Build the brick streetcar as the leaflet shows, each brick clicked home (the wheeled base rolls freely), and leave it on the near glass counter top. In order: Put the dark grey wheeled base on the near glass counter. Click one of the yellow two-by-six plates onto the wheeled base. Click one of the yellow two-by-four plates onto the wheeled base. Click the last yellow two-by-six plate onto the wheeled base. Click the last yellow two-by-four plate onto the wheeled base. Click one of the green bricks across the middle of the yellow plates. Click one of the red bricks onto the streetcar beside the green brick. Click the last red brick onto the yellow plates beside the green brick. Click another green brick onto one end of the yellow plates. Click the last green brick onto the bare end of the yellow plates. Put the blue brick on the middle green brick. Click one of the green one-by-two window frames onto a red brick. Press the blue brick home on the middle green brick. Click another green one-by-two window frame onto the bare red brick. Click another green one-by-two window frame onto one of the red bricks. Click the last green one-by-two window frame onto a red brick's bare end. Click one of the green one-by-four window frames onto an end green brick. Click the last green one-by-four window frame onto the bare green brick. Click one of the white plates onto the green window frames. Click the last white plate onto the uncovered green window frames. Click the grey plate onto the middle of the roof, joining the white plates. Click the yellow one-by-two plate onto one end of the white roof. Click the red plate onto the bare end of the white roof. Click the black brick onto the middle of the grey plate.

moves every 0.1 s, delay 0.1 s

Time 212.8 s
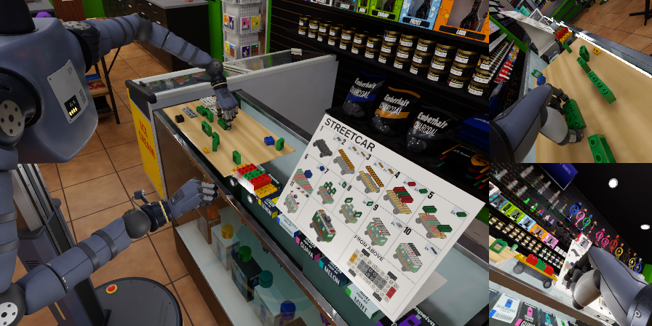C535 R480651423577550539545413522000t521544580i518547624m506543574r490540566l478539560e391637331 L479664551500600500451500587038t515490624i515416626m506456574r490460565l479461559e403575569

Lt503462491i504539490m500500497r500500497l500500497
Lt502465492i504535492m500500497r500500497
Lt501472495i504528495m500500497r500500497l500499498
Lt501480497i502521497m500500497r500500497l501499498
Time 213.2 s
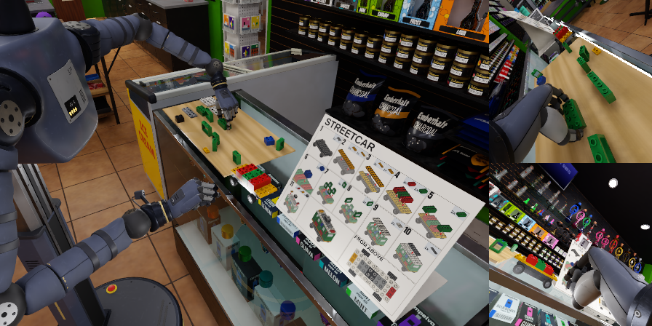C535 R480651423577550539545413522000t521544580i518547624m506543574r490540566l478539560e391637331 L479664551500600500451500587037t515489624i515417625m506456569r490460561l479460555e403575569

Lt500486499i502516499m500500497r500500497l500499498
L500498500t500489499i501512499m500500497l500499498
L500496500t500492500i501509500m500500497r499499498l500500498
L500490500l500499498
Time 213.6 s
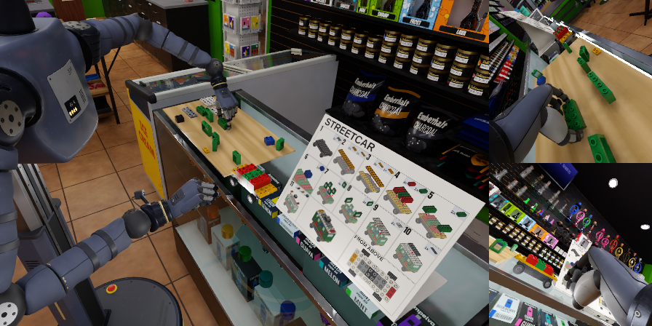C535 R480651423577550539545413522000t521544580i518547624m506543574r490540566l478539560e391637331 L479664551500600500451500587039t515490624i515417625m506456566r491460558l479459553e403575570

L500484500t501486499i501513499m500499498r500499499l500499499
L500478500t501478497i501520497m500499499r500498499
L499474499t502469494i502530494
L500478500t502470495i503529495
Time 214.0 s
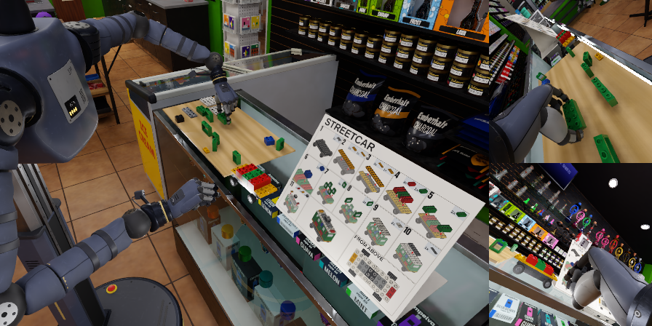C535 R480651423577550539545413522000t521544580i518547624m506543574r490540566l478539560e391637331 L479656551500600500451500587039t515490624i515417625m506455563r490458557l478458551e401574570

L500490500t502474496i503525496
L500498500t501478497i502522497m500500499r500499499
Lt501481498i501519498
Lt501483498i501517498
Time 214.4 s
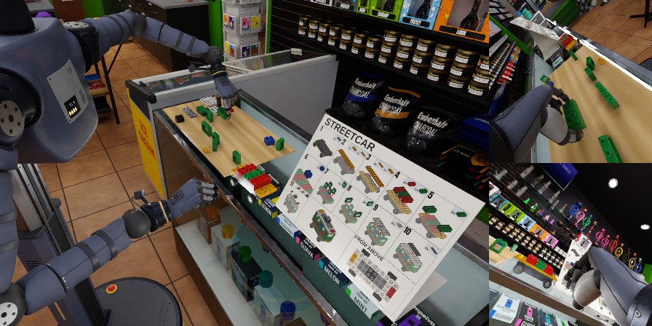C535 R480651423577550539545413522000t521544580i518547624m506543574r490540566l478539560e391637331 L479652551500600500451500587038t515490625i515417625m506455563r490457556l478458551e398572571

L501495496500498500500t501484499i501515499
L502487488500494500500t501485499
L504484479500489500500t501486499i501514499
L506488470500485500500
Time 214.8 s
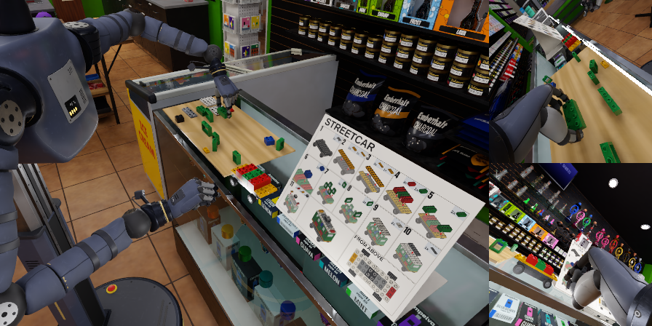C535 R481651423577550539545413522000t521544580i518547624m506543574r490540566l478539560e391637331 L480649548500600500446500584039t515490625i515417626m506455562r490457556l478458551e397572571

L508493465500482500500i501513499
L508496464500481500500t501487499
L507498465500481500500e505497500
L506499467499482500500e508496500
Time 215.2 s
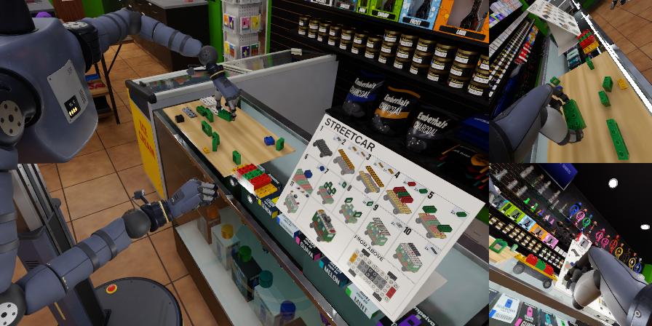C535 R480651423577550539545413522000t521544580i518547624m506543574r490540566l478539560e391637331 L483646533499600501426499567039t515490625i515417626m506455562r490457556l478458551e395571571

L506498469499482500500
L506499470500481500500
L506499470500481500500
L506499471500481500500
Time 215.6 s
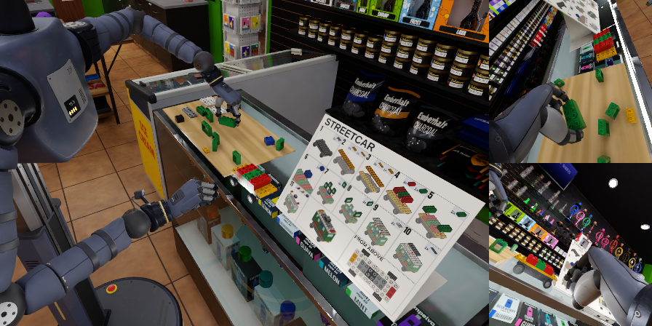C535 R480651423577550539545413522000t521544580i518547624m506543574r490540566l478539560e391637331 L486646520499600500411499545039t515490625i515417626m506455562r490457556l478458551e400570571

L507499472500481500500
L507499472499481500500
L506499472499480500500
L506498472500480500500e533503487
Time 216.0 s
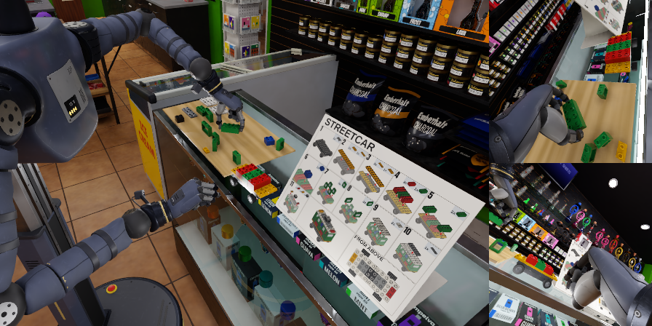C535 R480651423577550539545413522000t521544580i518547624m506543574r490540566l478539560e391637331 L488645508499600499402499519039t515490625i515417626m506455562r490457556l478458551e409571568

L506498472500481500500e535503484
L507498471500481500500e537505481
L506499470500481500500e538507478
L506500470500482500500e538507475
